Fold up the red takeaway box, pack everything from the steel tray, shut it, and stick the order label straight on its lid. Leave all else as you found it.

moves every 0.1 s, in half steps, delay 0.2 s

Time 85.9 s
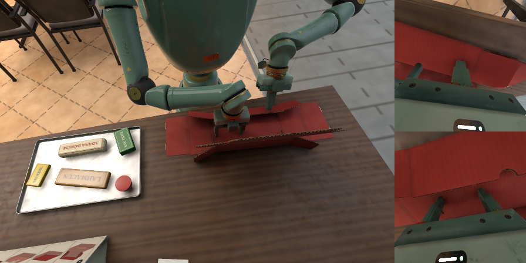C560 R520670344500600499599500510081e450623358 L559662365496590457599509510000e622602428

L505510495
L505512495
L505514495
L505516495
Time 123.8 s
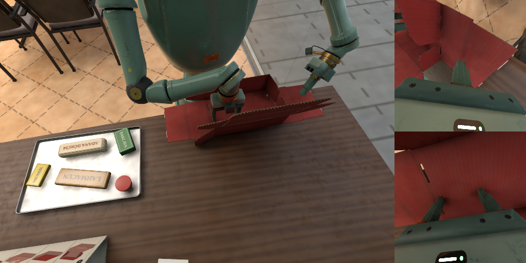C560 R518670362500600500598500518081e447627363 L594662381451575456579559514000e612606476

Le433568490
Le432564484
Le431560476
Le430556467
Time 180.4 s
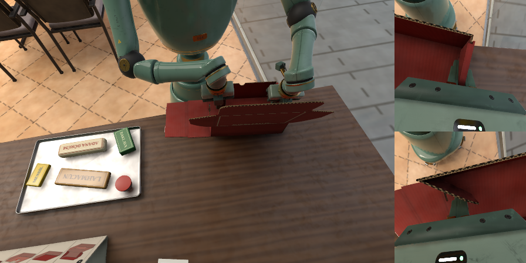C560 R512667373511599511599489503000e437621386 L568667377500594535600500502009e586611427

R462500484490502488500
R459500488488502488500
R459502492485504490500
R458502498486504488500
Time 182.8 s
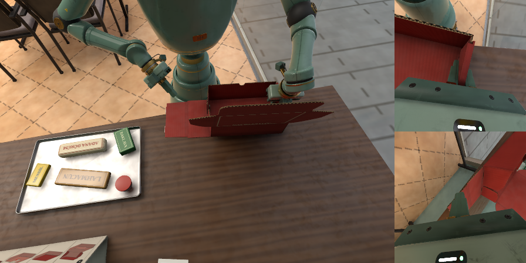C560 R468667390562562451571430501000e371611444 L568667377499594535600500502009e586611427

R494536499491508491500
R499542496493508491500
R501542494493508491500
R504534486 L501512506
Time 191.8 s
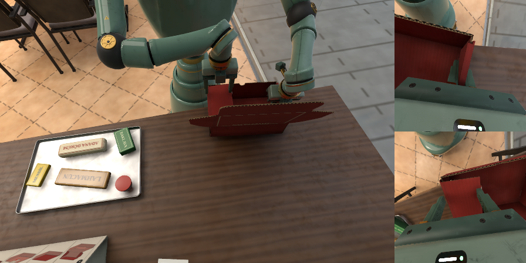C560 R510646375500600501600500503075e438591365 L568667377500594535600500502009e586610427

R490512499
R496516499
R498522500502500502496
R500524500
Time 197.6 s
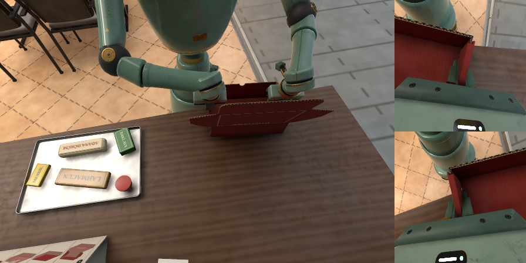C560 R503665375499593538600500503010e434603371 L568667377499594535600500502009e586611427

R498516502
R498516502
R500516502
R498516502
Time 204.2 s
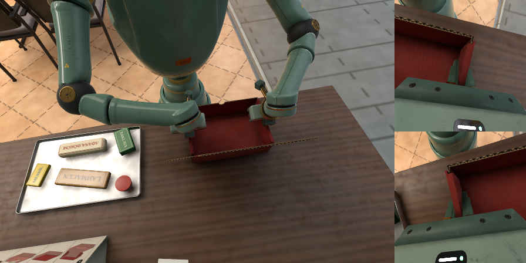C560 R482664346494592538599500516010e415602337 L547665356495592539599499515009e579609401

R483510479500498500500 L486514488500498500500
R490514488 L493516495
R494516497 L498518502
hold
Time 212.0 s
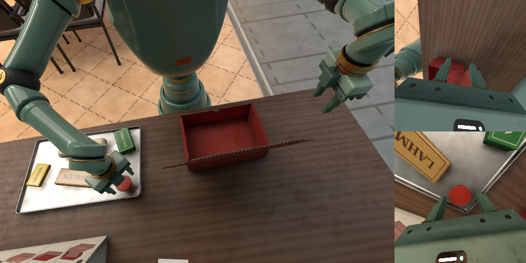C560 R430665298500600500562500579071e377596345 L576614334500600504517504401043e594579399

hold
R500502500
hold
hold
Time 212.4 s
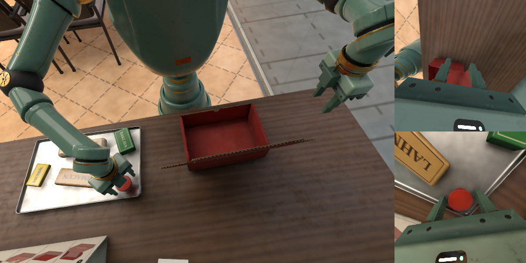C560 R430668298500600500562500579068e378597345 L576614334500600504517504401043e594579399

hold
R500500502500500500503
hold
R500498500500500500497
R500498500
R500498500500500500497
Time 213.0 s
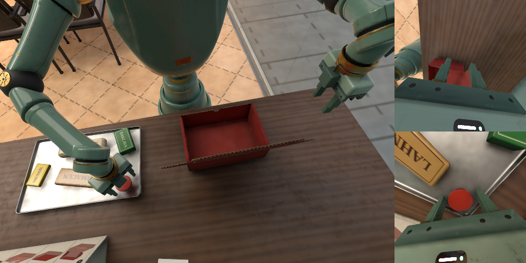C560 R430668298500600500562500579071e378597345 L576614334500600504517504401043e594579399

hold
R500500502500500500497
hold
R500500500500500500497
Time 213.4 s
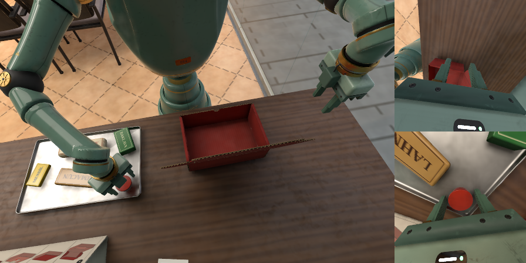C560 R430668298500600501562500579061e378597345 L576614334500600504517504401043e594579399

R500498500
R500498500498500500497
hold
R500500502500500500497
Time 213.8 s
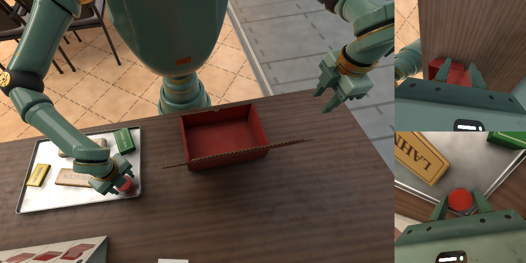C560 R430668298500600500562500579055e378597346 L576614334500600504517504401043e594579399

hold
R500498500500500500497
R500498500
R500498502500500500497
hold
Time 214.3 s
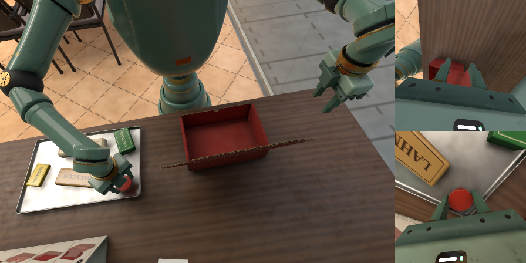C560 R430668298500600500562500579052e378597346 L576614334500600504517504401043e594579399

hold
R500500500
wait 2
R500490500
R500480500
R500468500
R502460500
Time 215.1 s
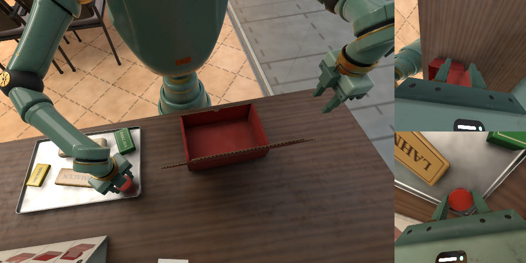C560 R430667298500600500562500579052e377596345 L576614334500600504517504401043e594579399

R502456502500496500500
R503454507500490500500
R512452514500486500500
R521452523500484500500
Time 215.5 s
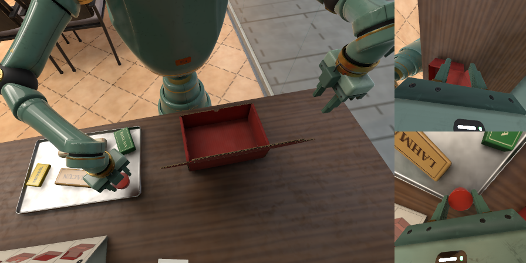C560 R430658298500600500560500580052e375593344 L576614334500600504517504401043e594579399

R528456530502484500500
R533462535502484500500
R535468536500486500500
R535474536500484500500
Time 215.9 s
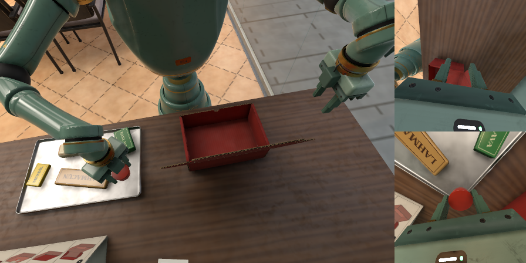C560 R435649303500600500550500587052e375589343 L576614334500600504517504401043e594579399

R535480536502482500500
R533486533502480500500e515508492
R535490534500480500500
R540492532500480500500
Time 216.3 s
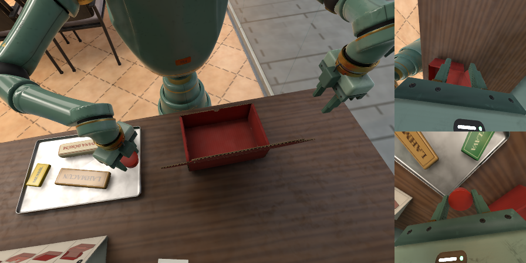C560 R442644311500600500539500592052e378589341 L576614334500600504517504401043e595579399

R542490532500480500500
R543490535502480500500
R543492535502480498500
R543494535500478498500
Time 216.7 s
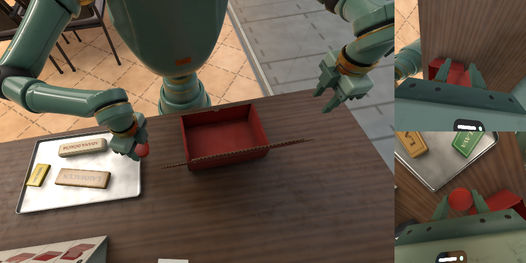C560 R451642318500600500524500597052e383590339 L576614334500600504517504401043e595579399

R545494535500478500500
R546494533500480500500
R546498531500482500500
R546500529500482500500
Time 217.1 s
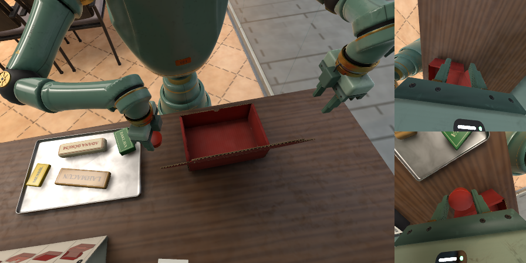C560 R461641325500600500508500600052e391591336 L576614334500600504517504401043e595579399

R550500528500484500500
R553500526500488498500e552512492
R555504526500490498500
R555506526500490500500
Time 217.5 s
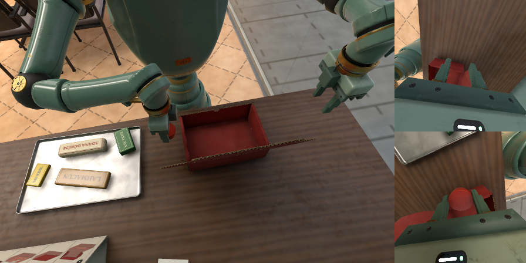C560 R471641331500600500496500600052e401593334 L576614334500600504517504401043e595579399

R553506524500488500500
R549508523500488500500
R540510518500490498500
R531514511500492498500e531520509
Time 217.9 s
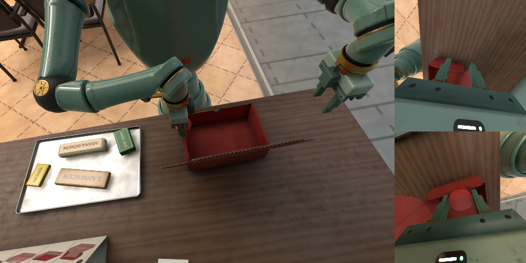C560 R483642337500600501487499599052e413594333 L576614334500600504517504401043e595579399

R523528509
R519544507498498500500
R514554504
R508554501
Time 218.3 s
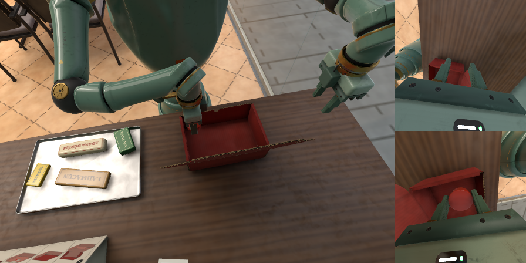C560 R490647339500600501483499598052e418600335 L576614334500600504517504401043e595579399

R502554500
R500552502
R500546502
R500538502e499526520
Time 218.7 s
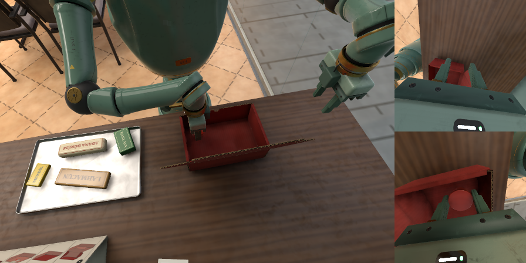C560 R491660339500600500482500598052e419607340 L576614334500600504517504401043e595579399

R498528500
R498520502
R498510502
hold
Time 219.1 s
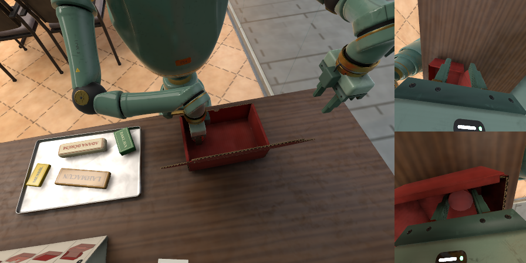C560 R491667340500600500482500598052e419611343 L576613334500600504517504401043e595579399

hold
R500498500500500500511
hold
hold
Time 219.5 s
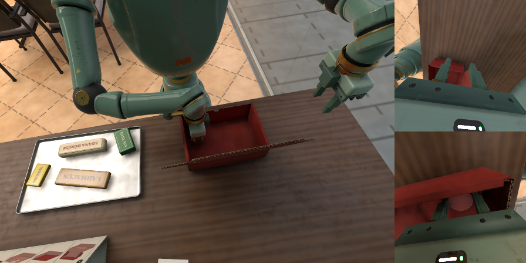C560 R491668340500600500482500598062e419611343 L576614334500600504517504401043e595579399

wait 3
R500494502
R500484500
R498468500
R498454500
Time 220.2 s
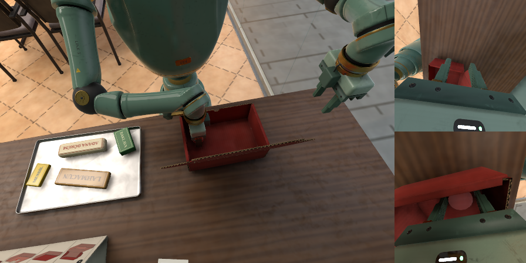C560 R491667340500600500482500598063e419610343 L576614334500600504517504401043e595579399

R498440502
R498428502
R496424499
R492432497
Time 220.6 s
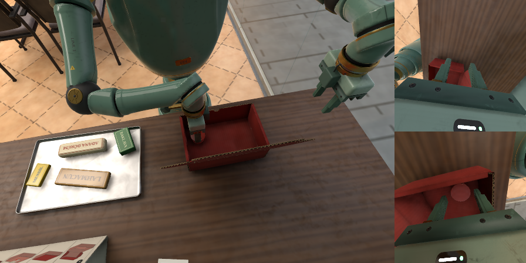C560 R491654340500600500482500598063e418603338 L576614334500600504517504401043e595579399

R482448495502502500505
R471466490e473480490
R452480483500504500500
R433486474500504502500
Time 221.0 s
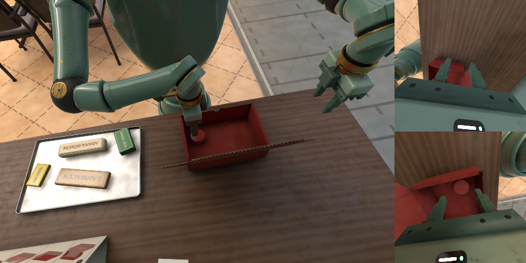C560 R487643338501600500483500599068e415596333 L576614334500600504517504401043e595579399

R422488470500504502500
R418492470500504500500e421494513
R419498472500506500503
R427500473500506500500
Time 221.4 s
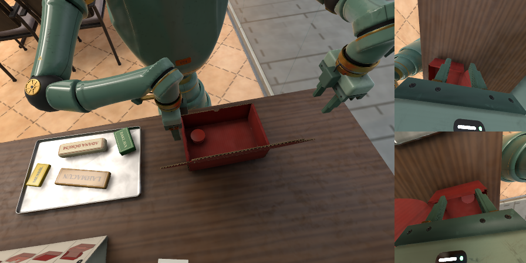C560 R471640332500600500486500599068e399593334 L576614334500600504517504401043e595579399

R431502474502506502505
R433502474502506502500
R433502474500506500500
R433504474500506500500
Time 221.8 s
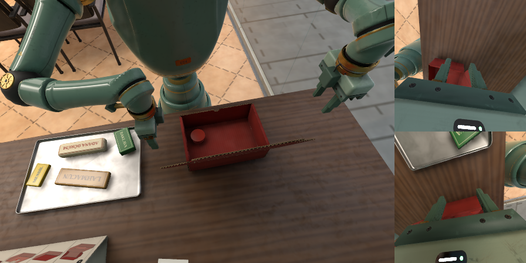C560 R456641326500600501491499600073e385592338 L576614334500600504517504401043e595579399

R433502472500506500500
R433504472500506502500e453494529
R431506472498506502503
R429510473500506500500
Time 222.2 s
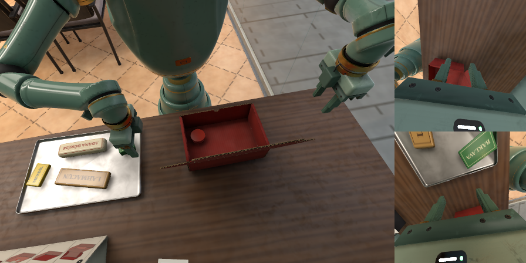C560 R441641319500600501495499600073e373590344 L576614334500600504517504401043e595579399

R431510476500508500500
R431510476
R433508478500506500500
R430508482500506500500
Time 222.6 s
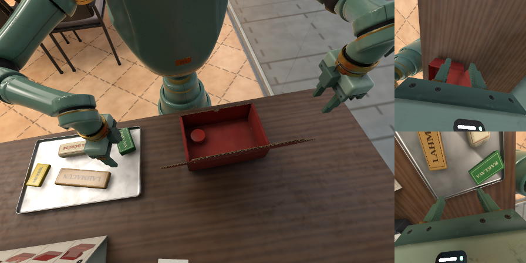C560 R426644313500600500500500600076e364587351 L576614334500600504517504401043e595579399

R430510483500506500505
R432514484500506502500
R434516482498506502497
R436520482498504500500
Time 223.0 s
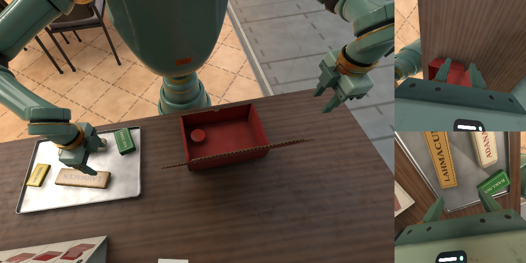C560 R412646309500600501505499600081e357584356 L576613334500600504517504401043e595579399

R440524485500504500500
R447524486500504500500
R457520488
R467516489500502500500
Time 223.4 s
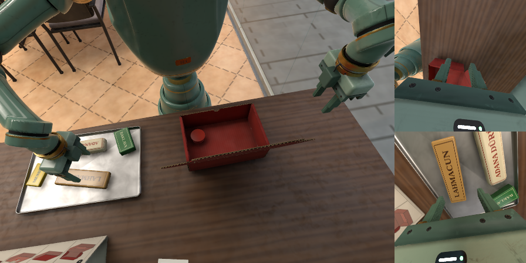C560 R399651305500600500508500600078e354582360 L576613334500600504517504401043e595579399

R481510493
hold
R498500500
hold
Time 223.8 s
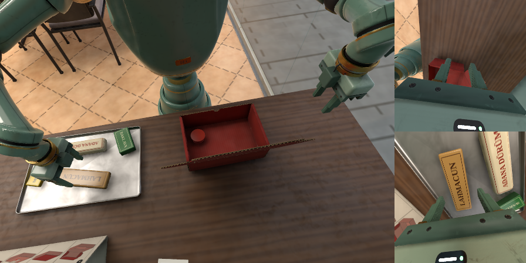C560 R394654304500600501509499600078e353582361 L576614334500600504517504401043e595579399

hold
R500506502
R500514502
R498524500
R496530497500502500500
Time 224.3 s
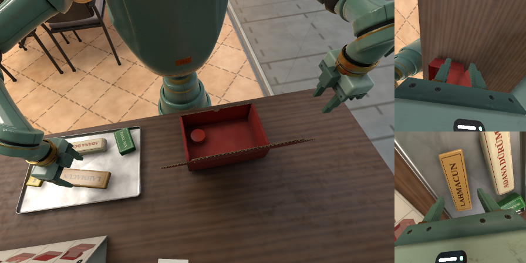C560 R394655304500600501509499600078e354583361 L576614334500600504517504401043e595579399

R498534498
R500534500498500502503
R500534500
R498532500500500500497
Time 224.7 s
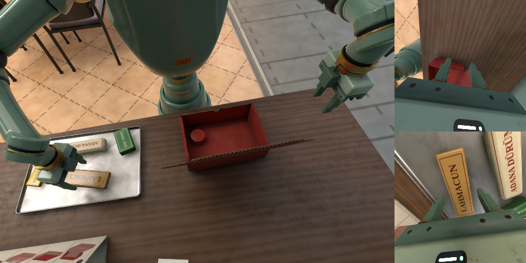C560 R394663303500600500509500600079e355586361 L576614334500600504517504401043e595579399

R498528500
R498520500
R500510500
hold
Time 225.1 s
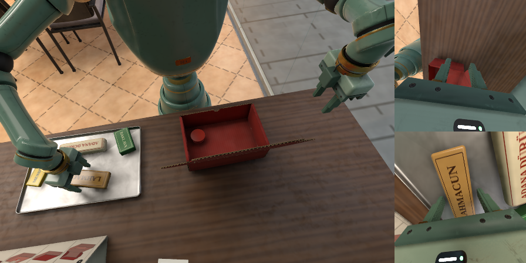C560 R393669303500600501509499600076e357589360 L576614334500600504517504401043e595579399

hold
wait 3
R500498500500500500496
hold
R500498502500500500496
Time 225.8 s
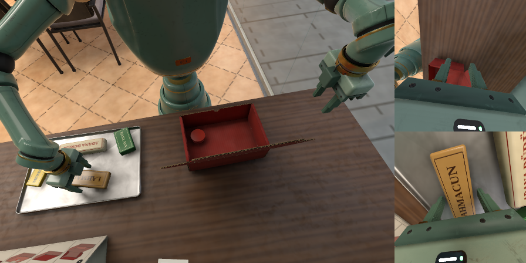C560 R393669303500600500509500600076e357589360 L576614334500600504517504401043e595579399

hold
R500500500500500500496
R500500500
R500500500500500500496
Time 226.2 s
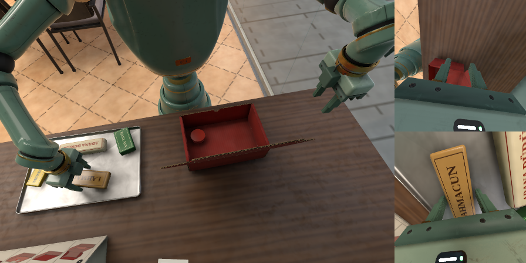C560 R393669303500600500509500600068e357589360 L576614334500600504517504401043e595579399

hold
R500498502500500500496
hold
R500498500500500500496
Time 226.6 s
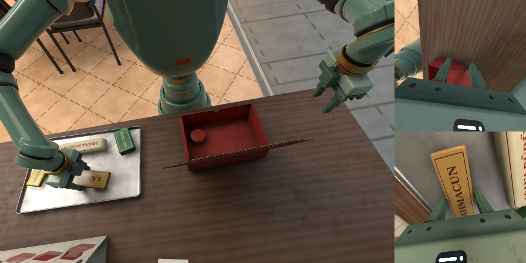C560 R393669303500600501509499600058e357589360 L576614334500600504517504401043e595579399

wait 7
R500498502
hold
hold
hold
R500488502
R499476504
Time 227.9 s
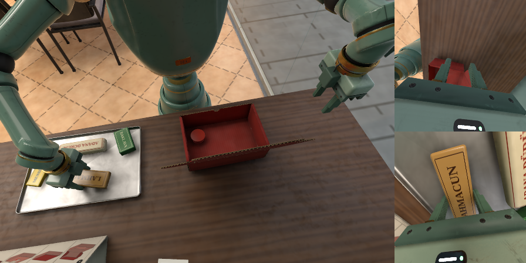C560 R393669303500600501509499600058e357589360 L576614334500600504517504401043e595579399

R499464504
R500456502
R505454505500498500500
R515454508500496500500
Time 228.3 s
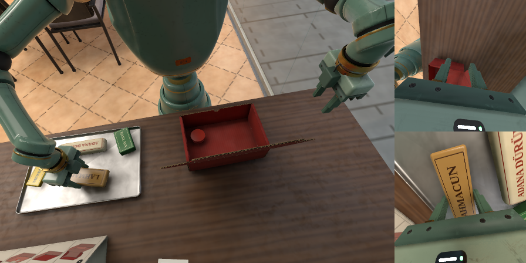C560 R393664303500600500509500600058e355586361 L576614334500600504517504401043e595579399

R528456512500496500500
R540458516500494500500
R552464520500494500500
R559468525500494500500
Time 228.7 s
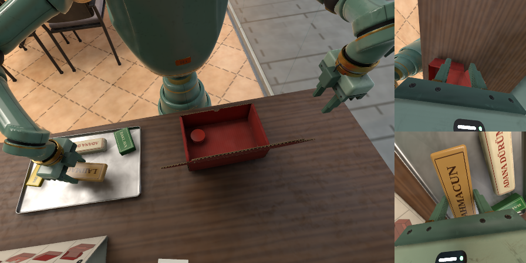C560 R398654305500600500507500600058e354583361 L576614334500600504517504401043e595579399

R561472525500494500500
R561476523502494498500
R560480521502494498500
R558482519500492500500
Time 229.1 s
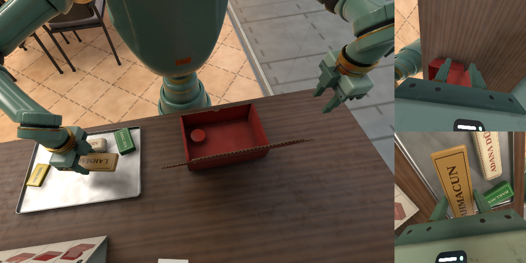C560 R410648310500600500502500600058e357584357 L576614334500600504517504401043e595579399

R558484519500492500500
R558486517500494500500
R558488517500494500500
R558488517500494500500
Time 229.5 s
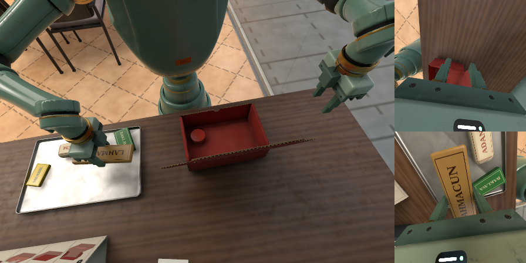C560 R423644315500600500497500600058e362587352 L576614334500600504517504401043e595579399

R560490517500494498500
R560492517500494498500
R560492517500492500500
R558494519500492500500
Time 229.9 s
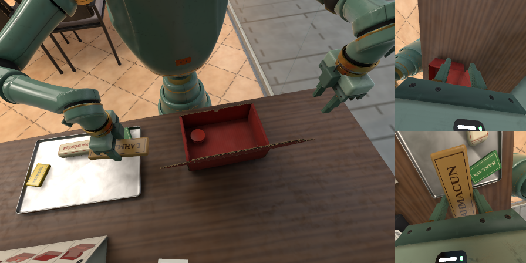C560 R436642318500600500492500600058e370589347 L576614334500600504517504401043e595579399

R560494519500494500500
R560494517500494498500
R560496515
R562498515500498500500
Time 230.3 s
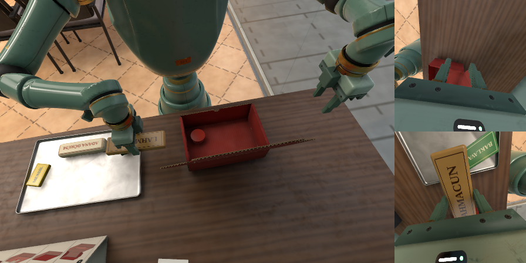C560 R449641322500600500487500599058e380591341 L576614334500600504517504401043e595579399

R562498515500498500500
R563498511e557512482
R561498511500498500500
R559498513
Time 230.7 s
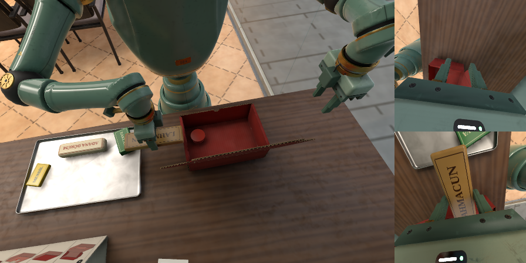C560 R462641325500600500485500599058e393593336 L576614334500600504517504401043e595579399

R557498510
R557500509500498498500
R560498507
R560498505498498500500
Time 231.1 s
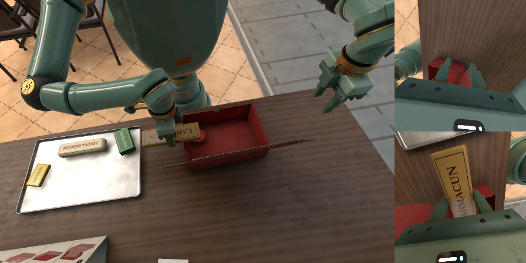C560 R475641327500600501484499599058e405594333 L576614334500600504517504401043e595579399

R560496505498498500500e561506499
R560496505
R562498507500498498500
R564500507
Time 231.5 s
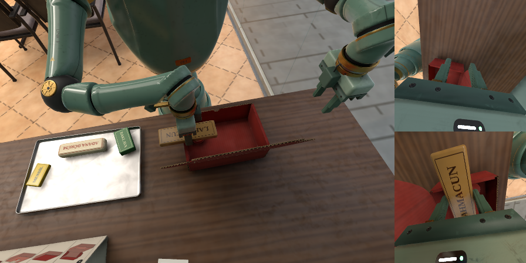C560 R486641328500600500483500599058e415594333 L576614334500600504517504401043e595579399

R566502506
R568504504
R564508501
R555514500
